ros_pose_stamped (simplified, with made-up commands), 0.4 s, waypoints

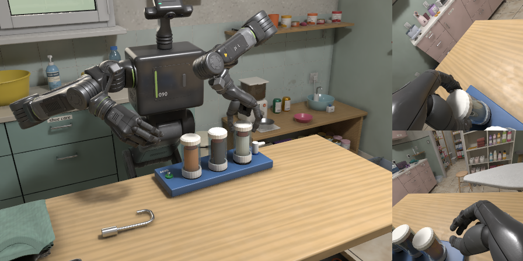R 523 -211 186, 0 77 -64, 100 0 0, 6, tips 15 36 124, 24 58 126, 6 58 126, -10 41 66, -22 39 59. L 510 75 146, 0 1 -100, -35 -94 -1, 50, tips 16 -10 124, 24 -75 126, 6 -75 126, -10 -43 56, -22 -42 51. Camera 1400 -473 576, -85 37 -39, 41 91 -3
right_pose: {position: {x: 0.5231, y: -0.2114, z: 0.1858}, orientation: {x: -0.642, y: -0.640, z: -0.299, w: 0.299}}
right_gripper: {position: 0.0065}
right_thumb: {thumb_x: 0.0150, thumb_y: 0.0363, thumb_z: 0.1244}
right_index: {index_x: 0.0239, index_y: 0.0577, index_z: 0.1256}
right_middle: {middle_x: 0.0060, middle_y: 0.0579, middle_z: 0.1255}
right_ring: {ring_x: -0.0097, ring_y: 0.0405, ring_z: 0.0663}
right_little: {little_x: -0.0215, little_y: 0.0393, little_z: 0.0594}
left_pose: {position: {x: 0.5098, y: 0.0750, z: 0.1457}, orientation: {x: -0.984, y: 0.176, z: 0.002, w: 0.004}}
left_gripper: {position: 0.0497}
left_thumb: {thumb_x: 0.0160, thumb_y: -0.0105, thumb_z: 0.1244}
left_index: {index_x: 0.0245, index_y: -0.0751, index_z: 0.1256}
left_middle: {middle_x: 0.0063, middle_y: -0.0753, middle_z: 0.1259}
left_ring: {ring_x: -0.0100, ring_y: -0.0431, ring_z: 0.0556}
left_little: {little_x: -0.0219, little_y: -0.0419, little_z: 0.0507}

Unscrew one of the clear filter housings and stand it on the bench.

right_pose: {position: {x: 0.5228, y: -0.2119, z: 0.1855}, orientation: {x: -0.642, y: -0.640, z: -0.299, w: 0.299}}
right_thumb: {thumb_x: 0.0149, thumb_y: 0.0359, thumb_z: 0.1243}
right_index: {index_x: 0.0239, index_y: 0.0576, index_z: 0.1256}
right_middle: {middle_x: 0.0060, middle_y: 0.0577, middle_z: 0.1255}
right_ring: {ring_x: -0.0097, ring_y: 0.0401, ring_z: 0.0666}
right_little: {little_x: -0.0214, little_y: 0.0393, little_z: 0.0598}
left_pose: {position: {x: 0.5096, y: 0.0723, z: 0.1489}, orientation: {x: -1.000, y: 0.028, z: -0.001, w: 0.000}}
left_gripper: {position: 0.0350}
left_thumb: {thumb_x: 0.0188, thumb_y: -0.0325, thumb_z: 0.1214}
left_index: {index_x: 0.0227, index_y: -0.0635, index_z: 0.1230}
left_middle: {middle_x: 0.0060, middle_y: -0.0605, middle_z: 0.1214}
left_ring: {ring_x: -0.0103, ring_y: -0.0425, ring_z: 0.0557}
left_little: {little_x: -0.0212, little_y: -0.0410, little_z: 0.0511}
